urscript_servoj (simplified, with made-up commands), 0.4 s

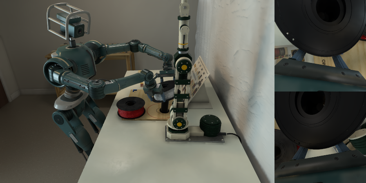R joints 82 18 -83 70 -96 68 -30, 593 -13 150, 21 34 -92, 97 -18 16, 80. L joints 95 29 -108 57 -58 65 -81, 626 174 153, 11 -39 -92, -97 15 -18, 79. Torso joints 383. Base. Camera 875 -1165 786, -31 85 -44, 95 31 -6
right: servoj([1.4273, 0.3188, -1.4565, 1.2304, -1.6725, 1.1795, -0.5239])
right: rq_move(70)
left: servoj([1.6523, 0.5129, -1.8835, 0.9917, -1.0196, 1.1276, -1.4131])
left: rq_move(71)
set_torso([0.383])
set_base([0.000, 0.000, 0.0000])

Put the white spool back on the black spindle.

right: servoj([1.4182, 0.2822, -1.4427, 1.1457, -1.6163, 1.2239, -0.5804])
left: servoj([1.6299, 0.4575, -1.8818, 0.8899, -0.9933, 1.2119, -1.4406])
set_base([0.000, 0.000, -0.0003])
